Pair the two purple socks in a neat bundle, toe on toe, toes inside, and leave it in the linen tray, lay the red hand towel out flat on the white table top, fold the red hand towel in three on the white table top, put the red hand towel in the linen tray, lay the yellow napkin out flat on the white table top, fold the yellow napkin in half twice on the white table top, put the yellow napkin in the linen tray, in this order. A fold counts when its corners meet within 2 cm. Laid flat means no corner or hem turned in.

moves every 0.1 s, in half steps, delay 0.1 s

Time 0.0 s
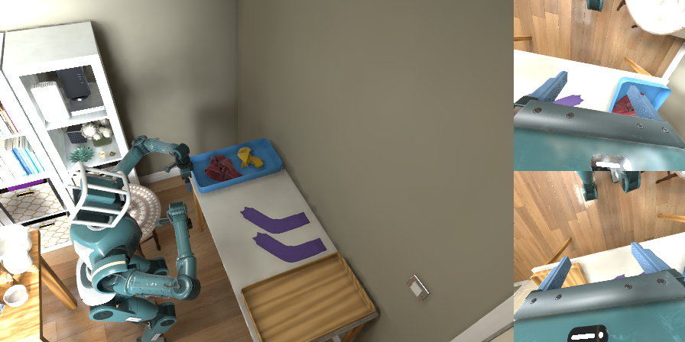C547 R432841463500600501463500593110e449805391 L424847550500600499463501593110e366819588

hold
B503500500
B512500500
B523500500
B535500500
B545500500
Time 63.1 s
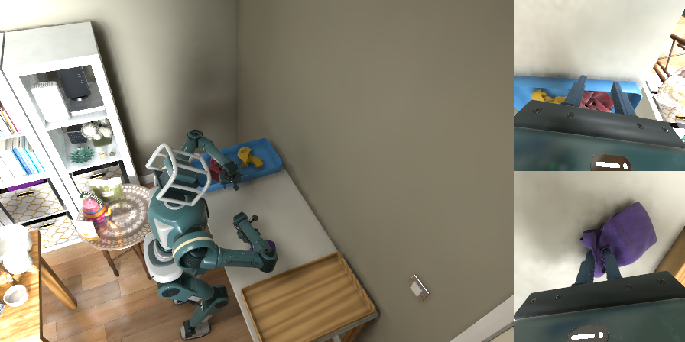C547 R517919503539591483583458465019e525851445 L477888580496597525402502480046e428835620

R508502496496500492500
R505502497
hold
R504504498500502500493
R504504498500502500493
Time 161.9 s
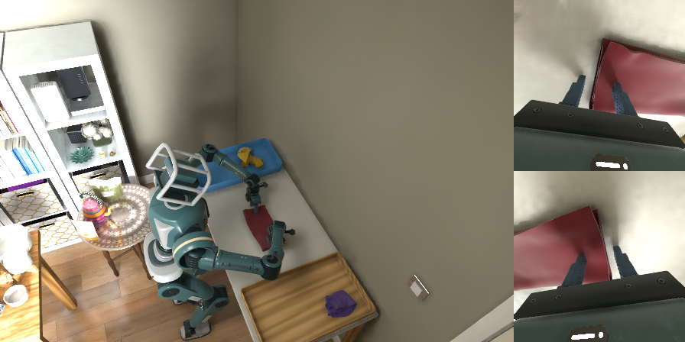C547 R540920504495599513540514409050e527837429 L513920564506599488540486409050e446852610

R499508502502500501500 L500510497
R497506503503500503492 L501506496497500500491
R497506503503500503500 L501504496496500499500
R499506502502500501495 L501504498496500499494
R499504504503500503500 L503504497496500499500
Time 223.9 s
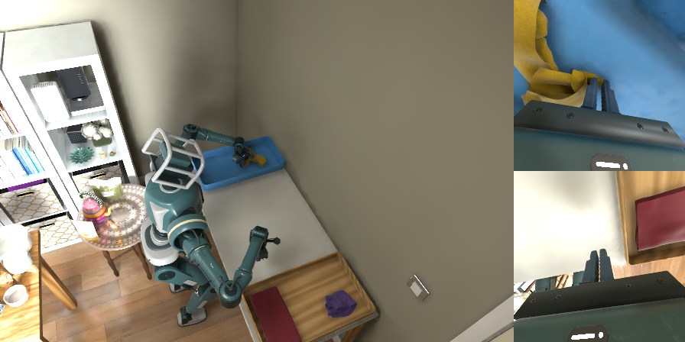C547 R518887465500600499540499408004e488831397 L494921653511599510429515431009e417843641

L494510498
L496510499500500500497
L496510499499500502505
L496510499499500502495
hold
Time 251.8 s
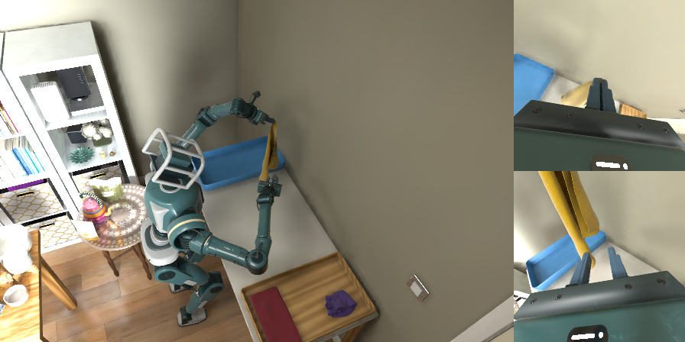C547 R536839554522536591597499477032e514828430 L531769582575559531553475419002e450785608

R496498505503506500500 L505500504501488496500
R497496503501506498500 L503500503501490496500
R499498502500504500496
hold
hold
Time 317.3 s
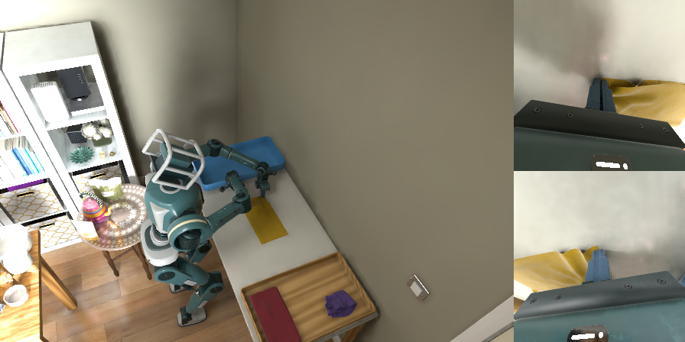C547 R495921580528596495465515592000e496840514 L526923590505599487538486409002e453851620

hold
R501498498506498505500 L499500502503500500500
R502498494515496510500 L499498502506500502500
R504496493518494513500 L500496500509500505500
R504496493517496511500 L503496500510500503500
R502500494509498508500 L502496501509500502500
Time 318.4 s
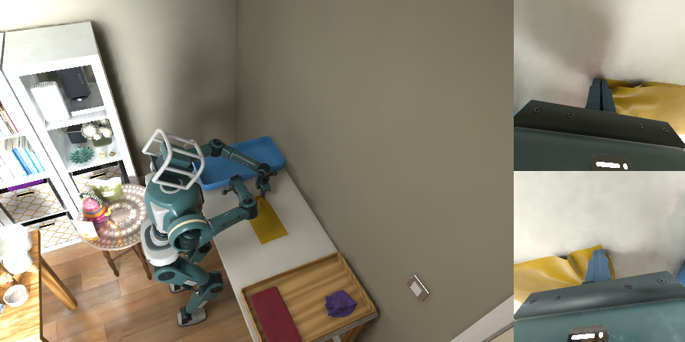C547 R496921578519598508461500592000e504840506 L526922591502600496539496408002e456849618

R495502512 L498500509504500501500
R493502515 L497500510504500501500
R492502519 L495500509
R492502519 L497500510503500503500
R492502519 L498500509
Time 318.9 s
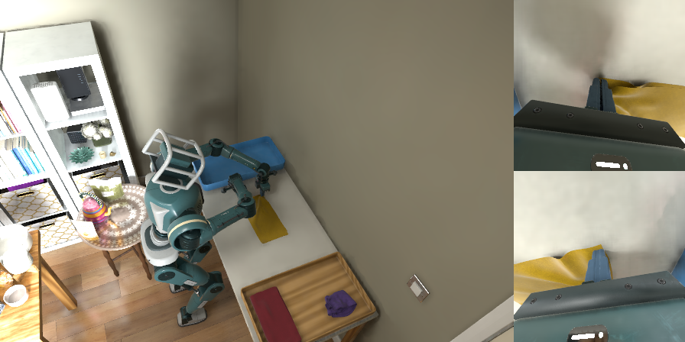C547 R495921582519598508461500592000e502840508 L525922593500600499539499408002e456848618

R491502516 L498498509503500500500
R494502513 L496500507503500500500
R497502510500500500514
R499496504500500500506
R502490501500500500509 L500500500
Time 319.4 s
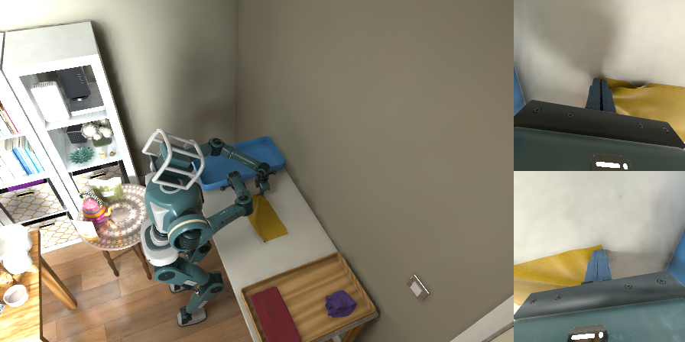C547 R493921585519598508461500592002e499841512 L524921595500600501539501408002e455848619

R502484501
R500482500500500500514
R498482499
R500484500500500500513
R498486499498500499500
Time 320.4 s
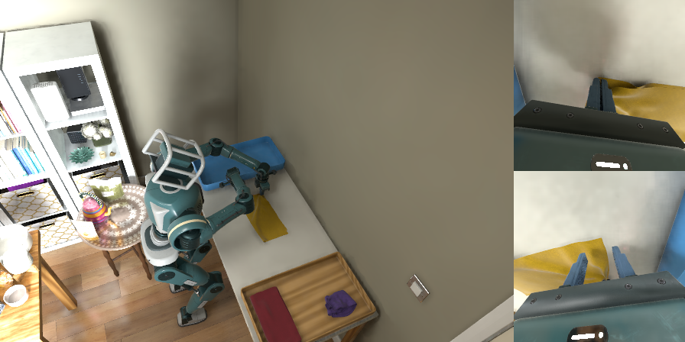C547 R492914585520598506461503592046e500837511 L524921595500600501539501408002e455848619

R498498499
hold
hold
hold
R501498496
R503494487500502500500
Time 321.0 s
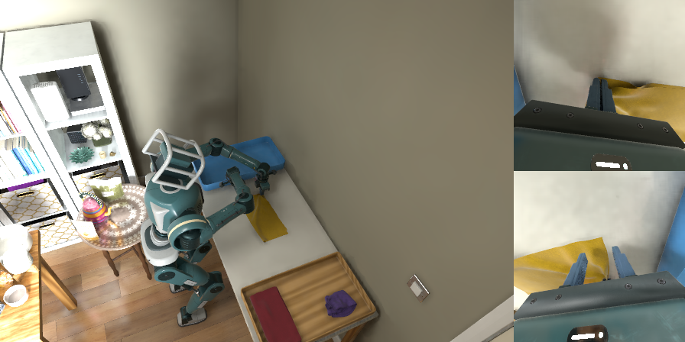C547 R492913584520598505461503592046e500836512 L524921595500600501539501408002e455848619

R505490478501506498500
R506488468503508500503
R508486460503508500500
R510484454503510500496
R510484451501512498500
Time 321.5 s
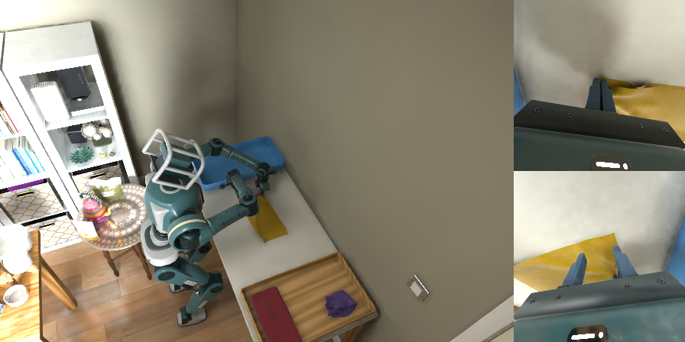C547 R494910577521598506467501594049e504833506 L524921595500600501539501408002e455848619

R513484451501514498500
R514488452500514500500
R516490456502514501500
R516492459500516500500
R518494460500520500497
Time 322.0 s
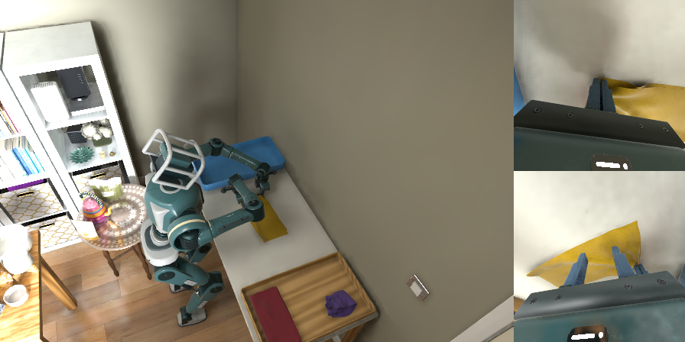C547 R498907564522597505479500598045e511829495 L524921595500600501539501408002e455848619

R519496461499522502507
R525496461500524503500
R528496461500528503500
R529496459499530504500
R532496459499532504500
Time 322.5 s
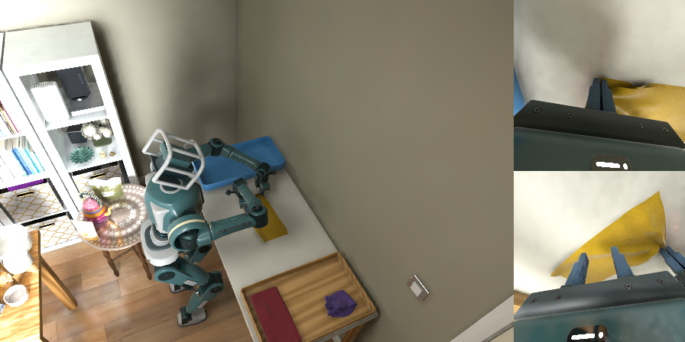C547 R504906554521598500502499600042e515827486 L524921595500600501539501408002e455848619

R534496460500534503497
R534496463500536503507
R535496464500536506500
R537498466502536504500
R538498467502538504500
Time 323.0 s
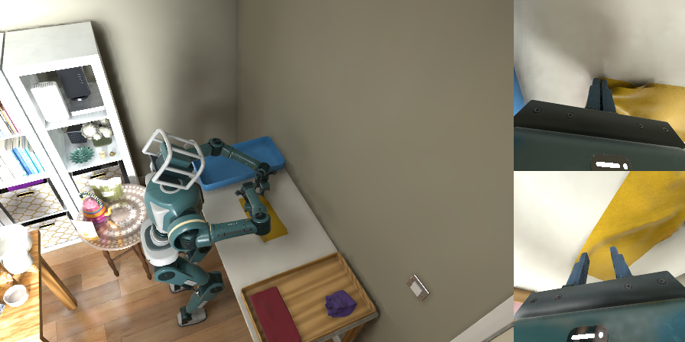C547 R514904544516598495533500594039e518827477 L524921595500600501539501408002e455848619

R537498468502538504500
R537498471502538504497
R535500474502538504500
R533500476503536503500
R530500480503534503500
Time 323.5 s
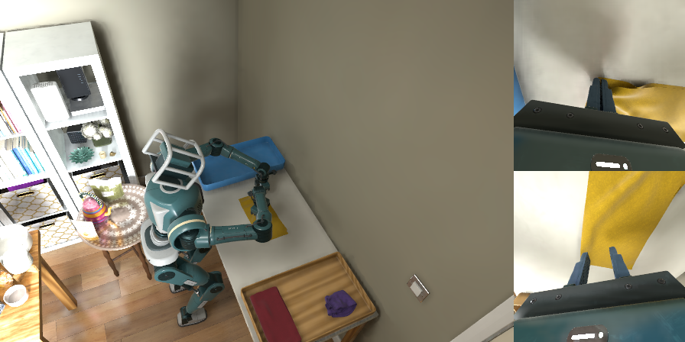C547 R524904536510599492564500577036e519828468 L524921595500600501539501408002e455848619

R530500483503534503500
R529500488503534503500
R530502489503532503503
R532504493503534503500
R534504494504536501497
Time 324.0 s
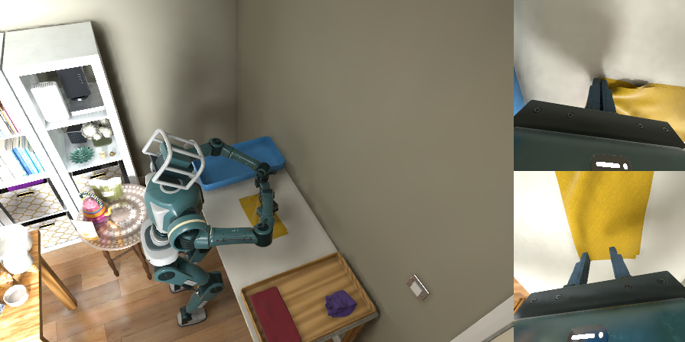C547 R532904532505600492584500554039e520829464 L524921595500600501539501408002e455848619

R535504496503536500500
R538504495503538500500
R538506498504538501500
R538508498504538501500
R541508498503538500500
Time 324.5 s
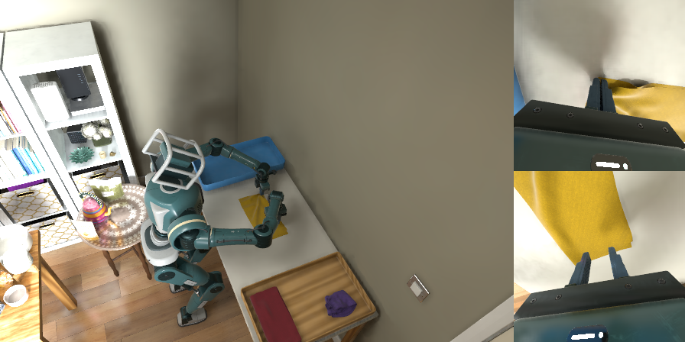C547 R542906531502600494598499522033e520832463 L524921595500600501539501408002e455848619

R540508499503538500500
R537508500504536498503
R537508500504534498500
R536508501504532498500
R533508501503530500494
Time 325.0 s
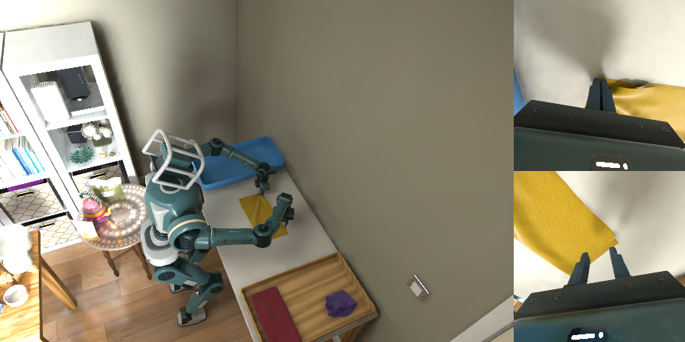C547 R553908530501600497599499488036e519834466 L524921595500600501539501408002e455848619

R530506502503526500500
R526506501503524500500
R523506501501520498500
R517504501501516498500
R512502502501510498500
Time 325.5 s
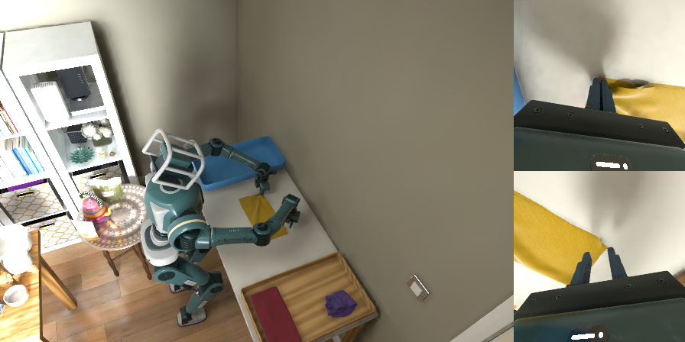C547 R560909530500600499594499467030e519837469 L524921595500600501539501408002e455848619

R507502501501506498500
hold
R502500501
hold
hold
R500506500
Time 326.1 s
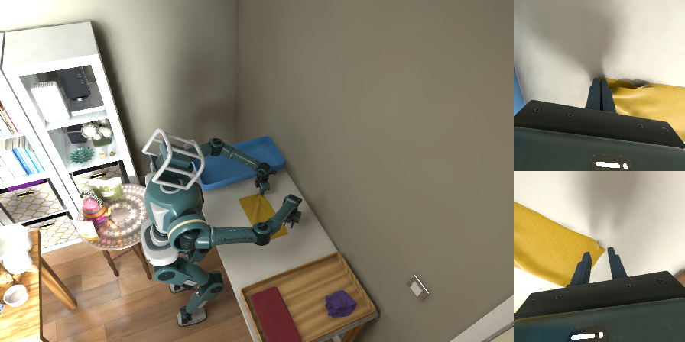C547 R561910531501600500593499463030e519837470 L524921595500600501539501408002e455848619

R500514500
R500520500
R500524500
R502526501
R502526501
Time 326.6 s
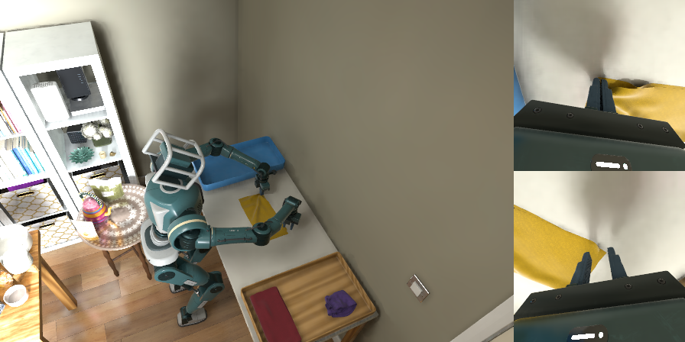C547 R562914531501600500593499463030e518839471 L524921595500600501539501408002e455848619

R502526501
R501524498
R503520500
R502516501
R499510502500500503500
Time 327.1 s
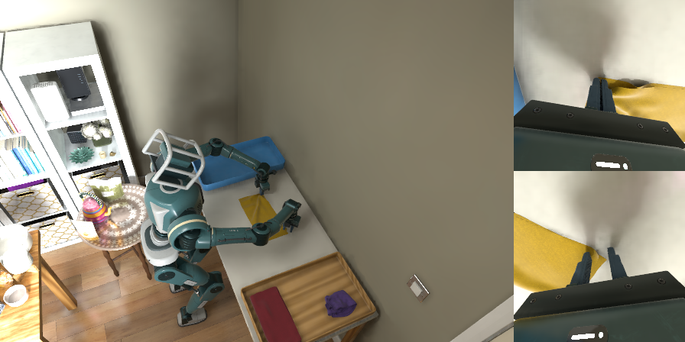C547 R562920531501600500593499463030e518843473 L524921595500600501539501408002e455848619

hold
R500500500500500500500
hold
hold
R499500502500500500494
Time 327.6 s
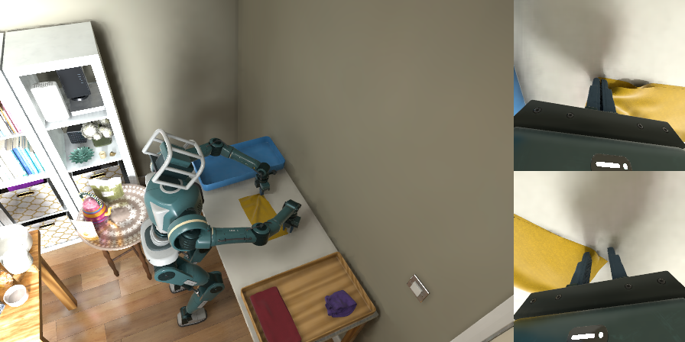C547 R562921531500600499593500463030e517844474 L524921595500600501539501408002e455848619

R496500502500500500489
R495500503
R496500502500500500495
R494500500
R493500502500500500495
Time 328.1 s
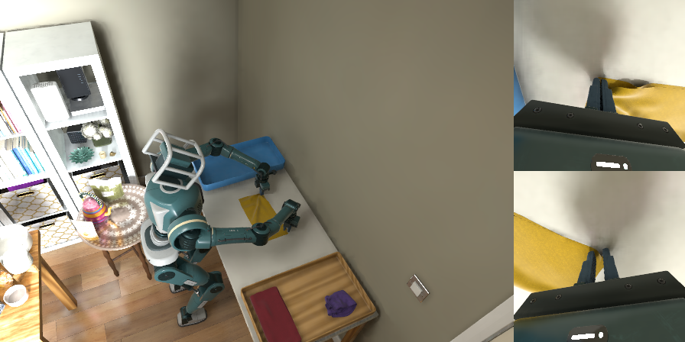C547 R561921532500600500593500463014e517844473 L524921595500600501539501408002e455848619

R495500503
R495500503
R495500503
R496500502
R497500500500500500497
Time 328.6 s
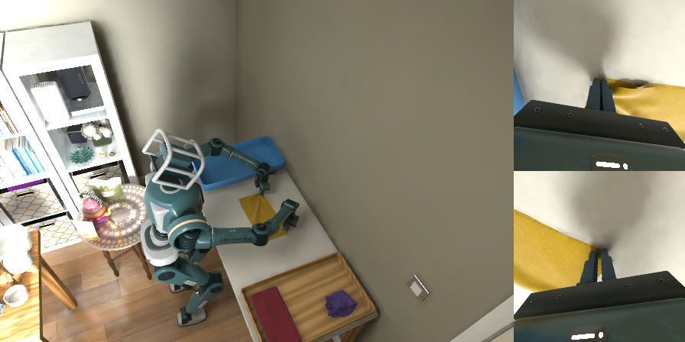C547 R559921532500600499593500463008e517844473 L524921595500600501539501408002e455848619

hold
R500500500500500500505
R500500500500500500495
hold
hold
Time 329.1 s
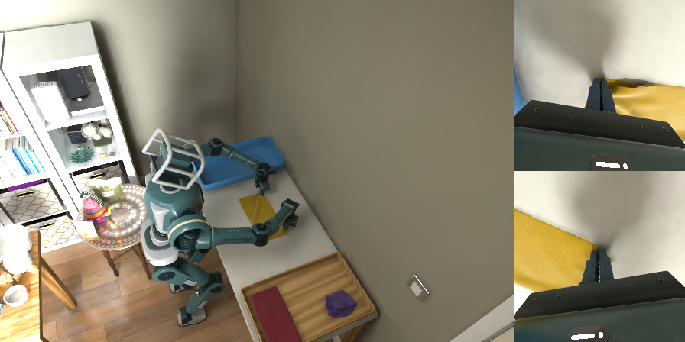C547 R559921532500600500593500463002e517843473 L524921595500600501539501408002e455848619

hold
hold
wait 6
R500496497 L500494500
R500490497 L498488499
R498482496 L497482497
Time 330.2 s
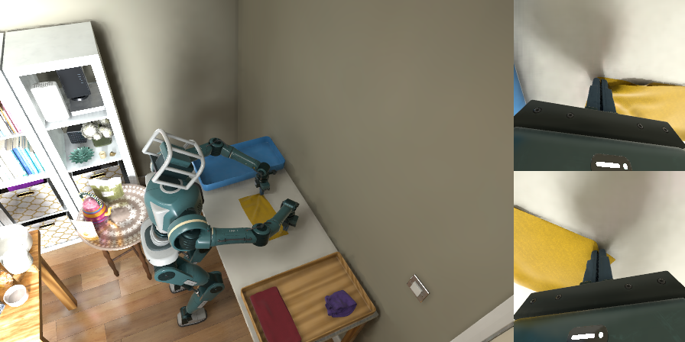C547 R559920532500600499593500463002e518843472 L524921595500600501539501408002e455848619

R495476496 L494478495
R494474495 L494476495
R495474493 L495476493
R498476490 L496478492
R498480490 L499482489
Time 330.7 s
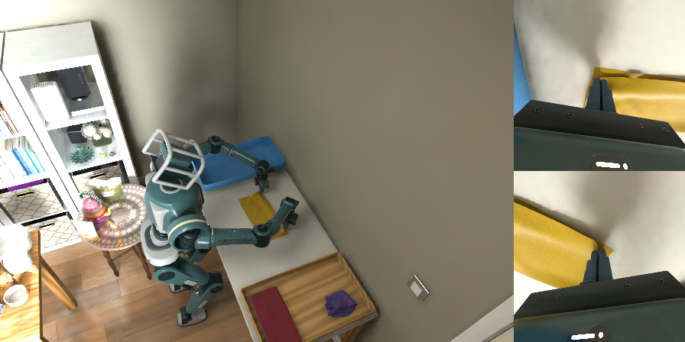C547 R558914530500600500593499463002e519840469 L523915593500600501539501408002e454845621

R498482487 L500484487
R499482483 L500482484
R499484483 L500484484
R499486483 L500486484
R499490489 L500490487
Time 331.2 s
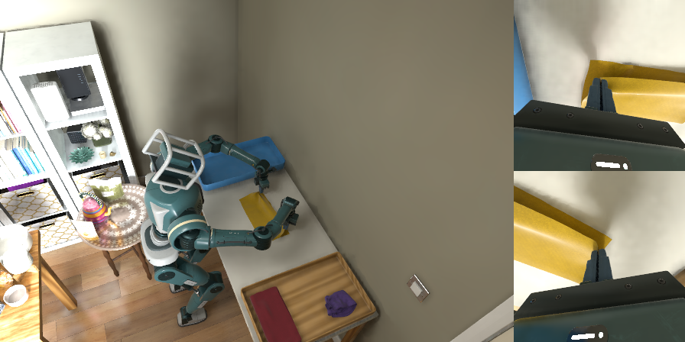C547 R557910527500600500593499463002e519837464 L523910589500600501539501408002e455843621

R501492493 L502494491
R501496496 L501498496
L500500500502500501500
hold
hold
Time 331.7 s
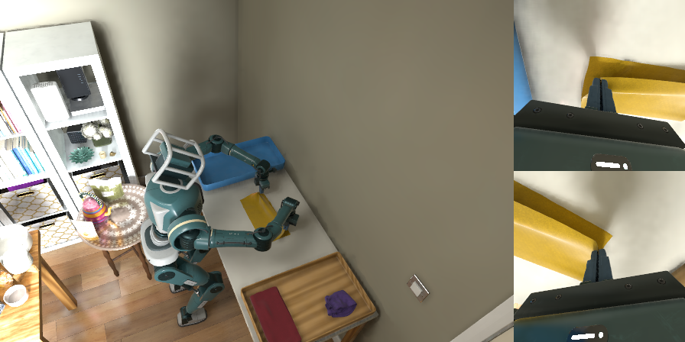C547 R557908525500600500593500463002e520836462 L523909588499600501539502408002e456843620

R502506501 L502504501
R506512502 L505510504500498500500
R512518502500498500500 L509520505
R514522502500496500500 L510524506500496500500
R514524502500496500500 L509524505
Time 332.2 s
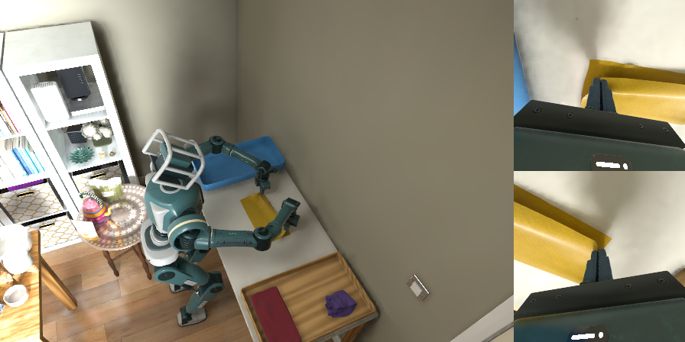C547 R559911525500600500593500464002e519837463 L524912589499600501540502408002e457844619

R512524502500496500500 L509522505500496500500
R510522501 L508522506
R507520501501498498500 L506520505
R506518502 L506518502501498498500
R507518501498498499500 L504516501
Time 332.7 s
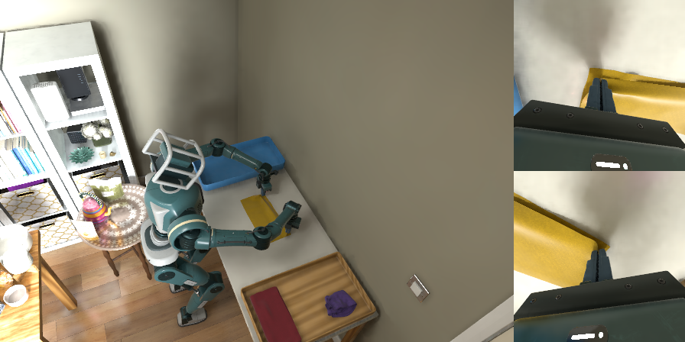C547 R562917526500600500594500466002e519841466 L526918590499600501542501409002e458847617

R504518501 L503516503
R503516500500498500500 L503514503
R503510500 L502510501500498500500
R503506500 L502508501
R500504500
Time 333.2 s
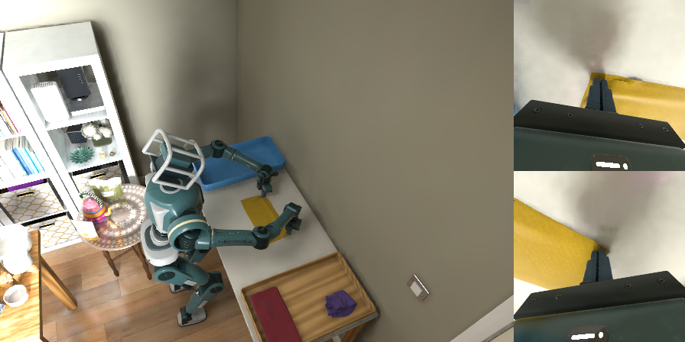C547 R563921526500600500595500467002e518843468 L527921590500600501544501410002e458848615

R500502500
hold
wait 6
R503500500 L502500501
L504500501
R506500500 L504500501
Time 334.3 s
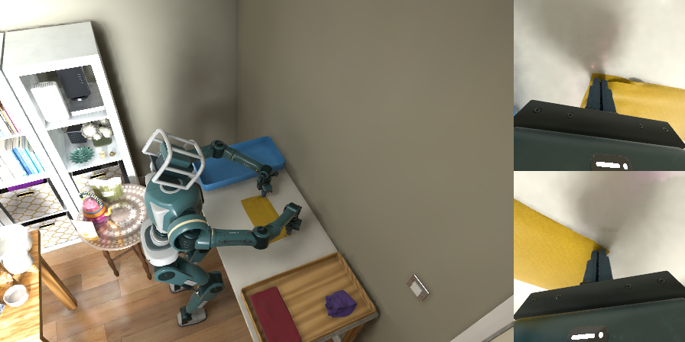C547 R563921526500600500595499467002e518843469 L527922591500600501544501410002e458849615

R508500499500500500514 L503500503500500500514
R510500498500500500508 L502500504500500500508
R510500498500500500507 L498500506502500501511
R511498496498500499500 L494500510
R514498496498500496506 L491500516504500501510
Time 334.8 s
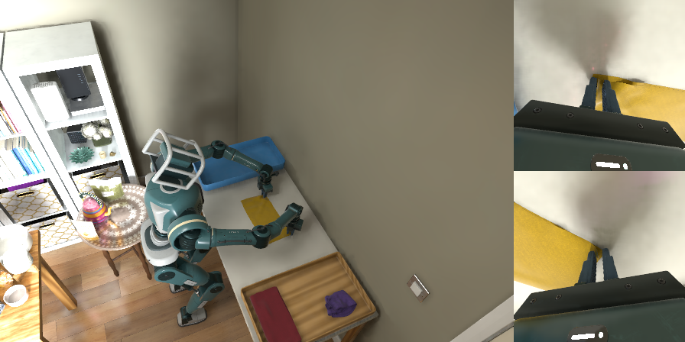C547 R565921526500600500595500467014e518844470 L528921592499600502544502410016e459849615

R515500494498500493500 L492500519506500502500
R515500494496500492500 L492500519507500504500
R514500496498500493500 L493500518507500504500
R510500498500500494500 L494500513
R505502497 L496502507502500501500
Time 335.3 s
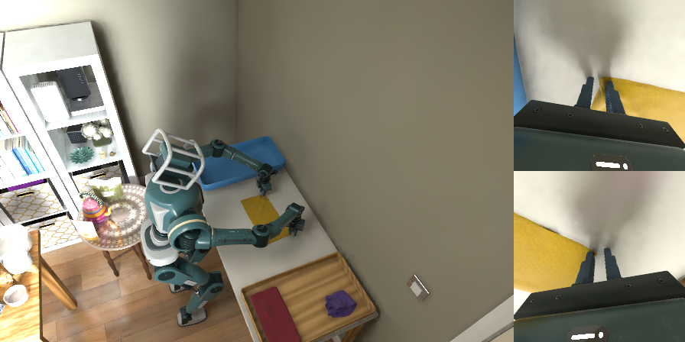C547 R569921525506600498594494467019e518843471 L526921596497600507543508410022e458848616

R501504498498500499504 L499504502502500501505
R500506500 L500506500
R499506502500500500497 L500506500
L500504500500500500497
R500502500
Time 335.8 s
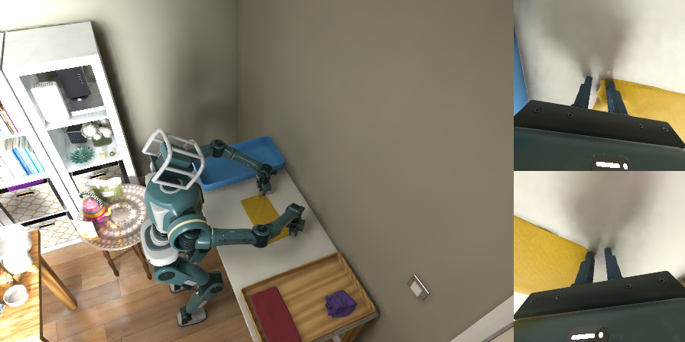C547 R569921524507600497594492467020e518844471 L525922597496600508544509410027e458848616

R500498500 L500498500
R500494500 L500492500
R500486500 L500484500
R500480500500500500503 L500480500500500500503
R496478502502496501500 L501480498498500499500
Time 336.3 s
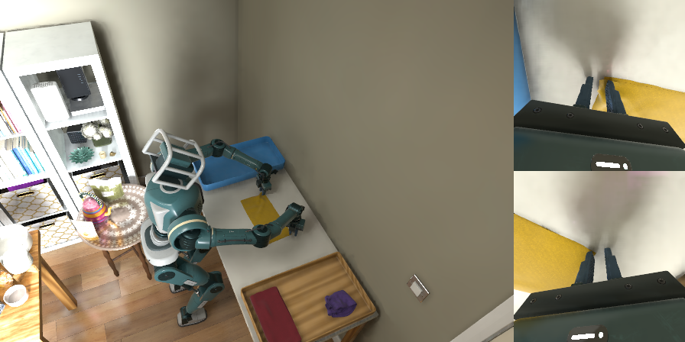C547 R569919524507600497594492467020e518843470 L525920597496600508543509410024e458847616

R490478502500492503505 L504482495497502497510
R486474504502486504500 L505482494496502499500
R482470509500480506506 L508482491494504498507
R478472508500478506500 L509484489494504498500
R477476509502480507500 L506488490494504498503
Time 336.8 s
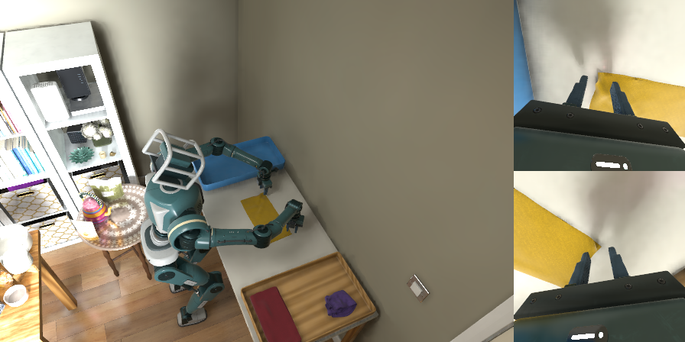C547 R566913526504600499598496479034e519839468 L527915595498600504542505409042e458845617

R482482506500484506500 L505490491496502499500
R488488505499488504500 L505492494
R495494503500494503500 L504496498498500499500
R499498502502498501505
hold
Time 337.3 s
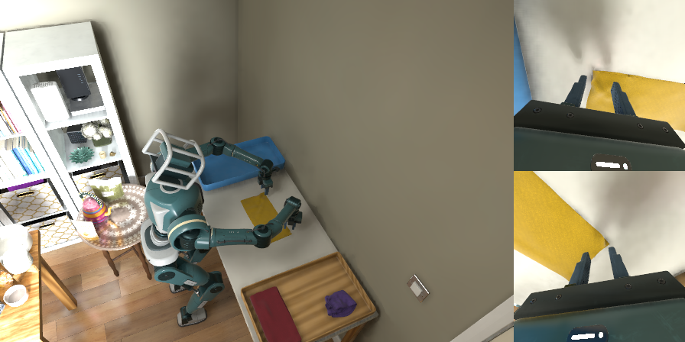C547 R562909527500600500599500490034e519837467 L528913594499600502541502409046e458845617

hold
R500502500500500500497
hold
hold
hold
R494498500500498500500 L500506500
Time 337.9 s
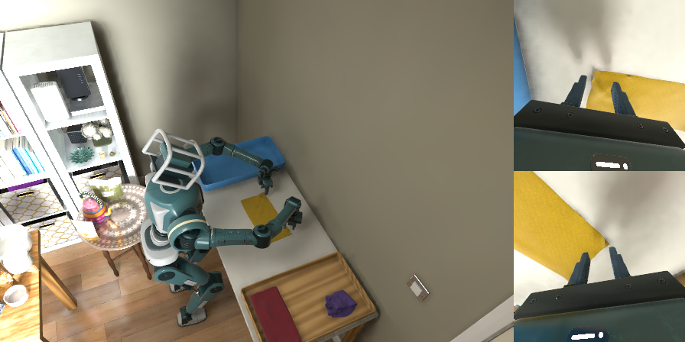C547 R562909527500600500599500490036e519837466 L528914594499600501541502409046e458845617

R490498502500494500500 L500514500498500499500
R485496503497490500500 L500524500496500499500
R477494502497484500505 L500528503496500499500
R469492505497478500500e501484490 L500528500497500497500
R464492506497474500500 L500524500497500497500
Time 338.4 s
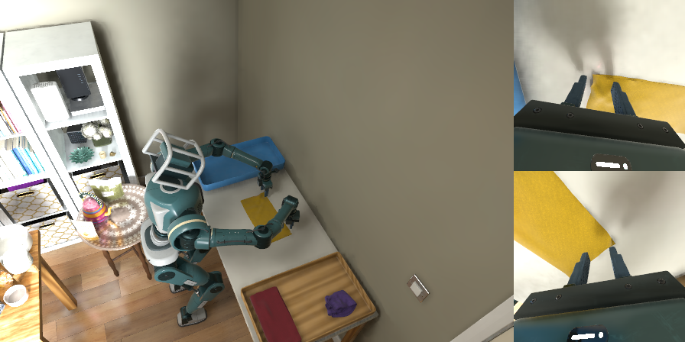C547 R558908528500600499600500499040e519836465 L528919594500600499541499409046e457847617

R457490511497470500500 L499520502
R454490511497468500500 L500514500
R450490513497464500500 L501510498
R447490513497464500500 L500508500
R447492516496462499500 L500506500
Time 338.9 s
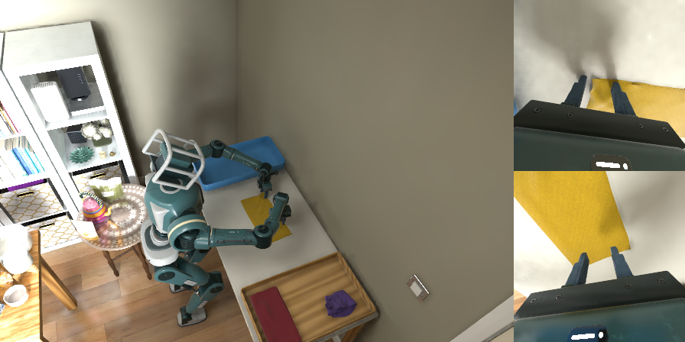C547 R546906531502600496596500529041e520833463 L528923594501600498541498409046e457849616

R449492517496462499500 L500504500500500500495
R450492518496462499500 L501504498
R450494518496462499504 L501504496500500500491
R455496519497464497500 L501504493498500499500
R458498522497466497500 L501504496498500499495
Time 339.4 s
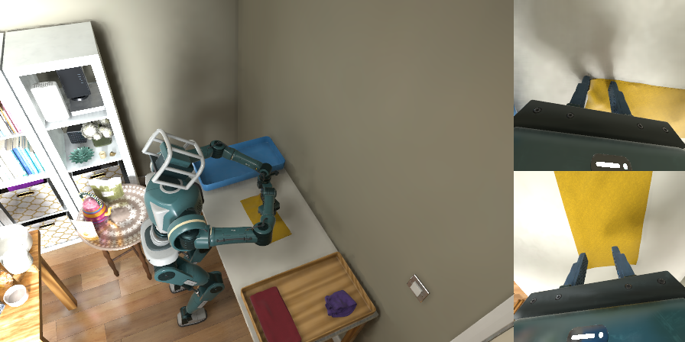C547 R532904536505600494580500560045e520831466 L528923593501600498541498409035e457850616

R460500526497466497500 L502504494
R461500527496466499500 L502504491499500502494
R459500530496466499500 L503504490497500500500
R458500535497466497500 L502504494497500500495
R455502538495464496500 L501504496
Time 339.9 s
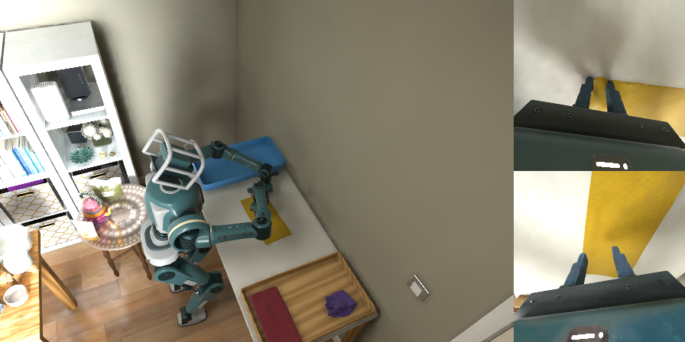C547 R520904543509599493558500582045e519830472 L529923592502600496541496409021e458850615

R456502539495464496500 L501504496498500499495
R457504542497464495500 L501504493497500497500
R461504543497464495500 L501504496496500499495
R464504543495466496500 L502504494496500499500
R467506543497468497504 L502506494494500498496
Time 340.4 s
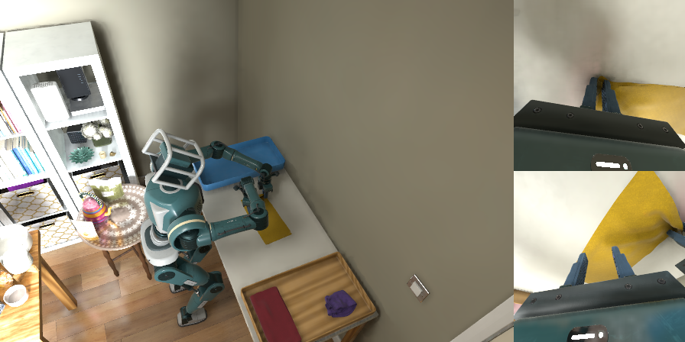C547 R509904554516598493528502596045e516830485 L529923590503600494540493409011e457850616

R472506542500470497500 L501504493491500498500
R478506542501470498500 L501508493490500497500
R482508540500472500497
R485510540500472500500 L498510499497500500495
R488514539500472500500
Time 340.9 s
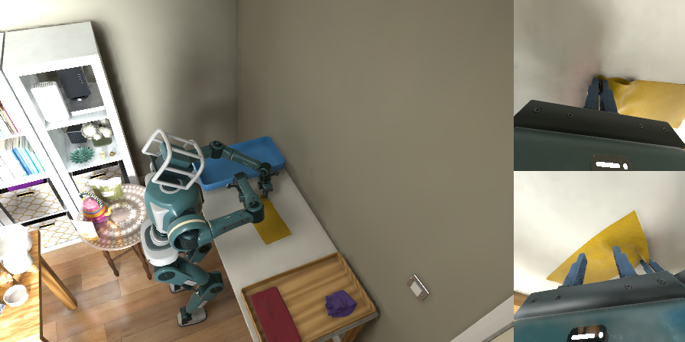C547 R502906565519598497500503600046e511831495 L530922589506599488540486409002e456851617

R488518539500472500500
R486520541500472500500
R486520541500474500500
R487520537500476500500
R490520533502476501500
